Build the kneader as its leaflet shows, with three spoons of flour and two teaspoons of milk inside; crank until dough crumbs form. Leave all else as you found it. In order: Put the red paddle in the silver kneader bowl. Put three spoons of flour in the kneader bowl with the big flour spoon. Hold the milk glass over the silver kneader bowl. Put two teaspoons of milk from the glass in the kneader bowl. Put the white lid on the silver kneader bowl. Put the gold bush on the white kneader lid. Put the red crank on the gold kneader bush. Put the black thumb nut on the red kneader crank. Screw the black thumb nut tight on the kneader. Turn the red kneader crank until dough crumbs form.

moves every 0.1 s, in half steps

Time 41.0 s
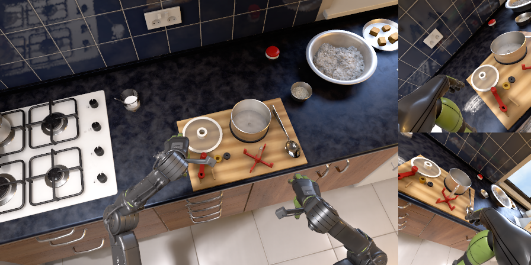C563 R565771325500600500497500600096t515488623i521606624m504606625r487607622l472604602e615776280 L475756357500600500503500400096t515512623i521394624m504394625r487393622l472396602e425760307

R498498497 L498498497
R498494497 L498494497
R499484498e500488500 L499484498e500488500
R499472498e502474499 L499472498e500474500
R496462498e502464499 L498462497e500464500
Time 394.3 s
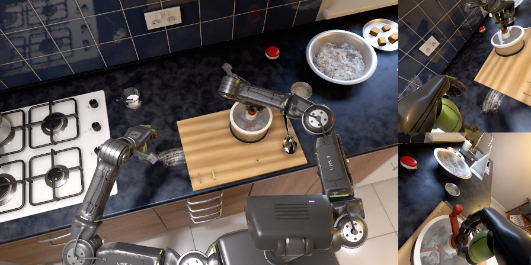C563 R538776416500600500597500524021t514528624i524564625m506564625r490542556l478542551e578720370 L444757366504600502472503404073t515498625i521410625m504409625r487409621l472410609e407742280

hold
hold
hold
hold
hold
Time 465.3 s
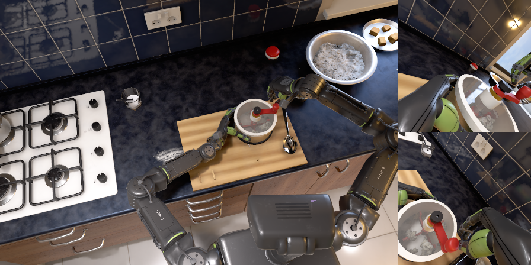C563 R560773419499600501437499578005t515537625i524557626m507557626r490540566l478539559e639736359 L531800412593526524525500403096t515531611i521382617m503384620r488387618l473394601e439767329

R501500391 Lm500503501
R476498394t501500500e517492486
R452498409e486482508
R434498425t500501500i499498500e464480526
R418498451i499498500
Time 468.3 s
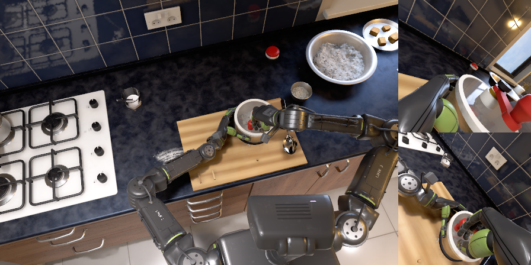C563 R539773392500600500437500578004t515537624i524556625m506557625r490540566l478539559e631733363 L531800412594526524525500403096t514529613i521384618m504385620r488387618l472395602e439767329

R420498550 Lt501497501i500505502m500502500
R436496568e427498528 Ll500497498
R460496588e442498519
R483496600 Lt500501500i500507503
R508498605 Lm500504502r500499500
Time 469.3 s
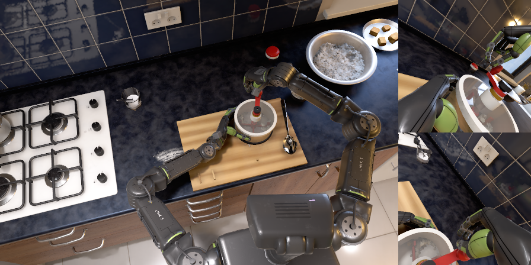C563 R540773434500600500437500578004t516537624i524556625m506557626r490540566l478539559e617737370 L531800412593526524525500403096t514528614i521384618m504386620r488388618l472394601e439767329

R591500476
R582498449t498500500m500500499 Li500506503m500502501
R567496425t498499500 Lt500501499m500503501
R551494410 Li500507503r500501500
R525496398
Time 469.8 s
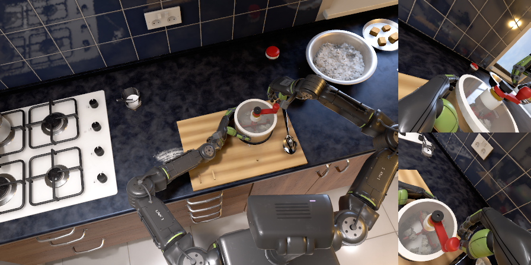C563 R560773419500600501437499578003t514538624i524556625m506556625r490540566l478539559e639738359 L531800412593526524525500403096t514527614i521383618m504385620r488387618l472394601e438767329

R500498390t501499500e541496468
R473498394e515488487
R451498404i499499500
R432502428
R417500453 Lt501503499r500499500
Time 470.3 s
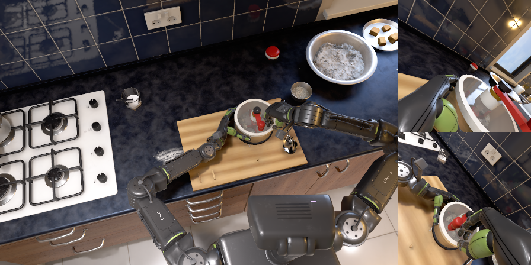C563 R551773393500600501437499578004t514537624i524556625m506557625r490540566l478539559e641736357 L531800412594526524525500403096t514526614i521383618m504385620r488388618l472394601e439767329

R413500481
R411498507e417482545 Lt501502499
R417496535 Lt501497501i500505502m500501500
R427494560 Lr500501500
R452496549m500501501 Lt500498501
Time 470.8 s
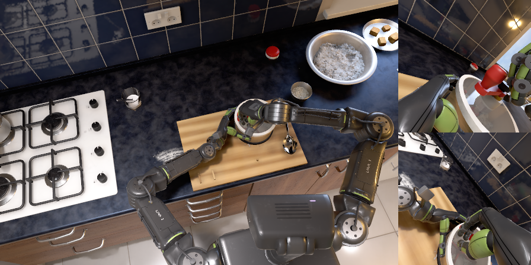C563 R529773399500600500437500578004t515537624i523556625m506556625r490540566l478539559e620733369 L531800412594526524525500403096t515526614i521383618m504385620r488387618l472394601e439767329

R482496520 Lt500501500i500506503m500503501
Lr500499500
hold
hold
Lr500501500
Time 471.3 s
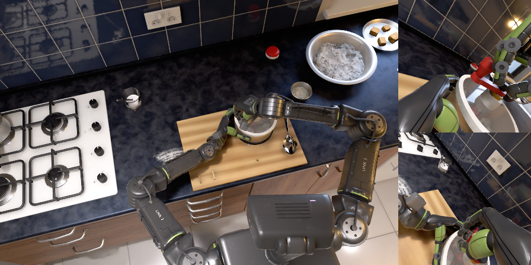C563 R526773402500600500437500578004t515537624i523556625m506557626r490540566l478539559e617733370 L531800412594526524525500403096t515528614i521384618m504385620r488387618l472394601e439767329

hold
hold
Lr500499500
Lt500500499
hold
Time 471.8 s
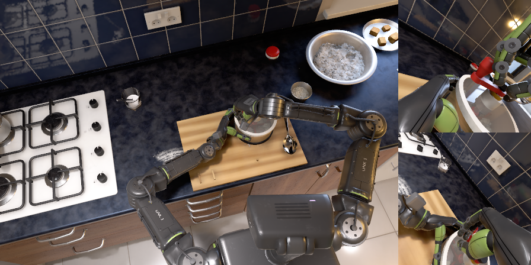C563 R526773402500600500437500578004t515537624i523556625m506557626r490540566l478539559e618733370 L531800412594526524525500403096t515528614i521384618m504385620r488387618l472394601e439767329

Lr500501500
hold
Li500507502
Lr500499500
R500498507 Lt500503499i500507503
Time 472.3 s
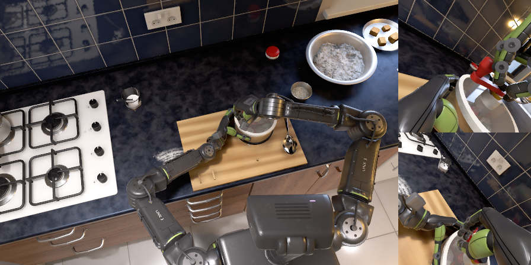C563 R526773402500600500437500578004t515537624i523556625m506557626r490540566l478539559e618733370 L531800412594526524525500403096t514526614i521383618m504385620r488388618l472394601e439767329

R491500549
R485502592
R498502607 Lt501498501i500505502m500501501r500501500
R522500603500500500500e477508506
R550498587e498506501 Lm500501500
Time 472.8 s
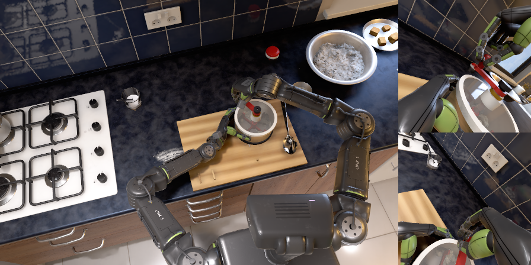C563 R527774425500600499437501578004t515537624i523556625m506556626r490540566l478539559e610735372 L531800412594526524525500403096t515527614i521384618m504385621r488388618l472394601e439767329

R569496569m500500499e519510496 Li500505502r500499500
R584496541t500501500e540510491 Lm500503500
R591496514e559506483 Li500506503
R590496482 Lr500501500
R585498457 Lt499500500
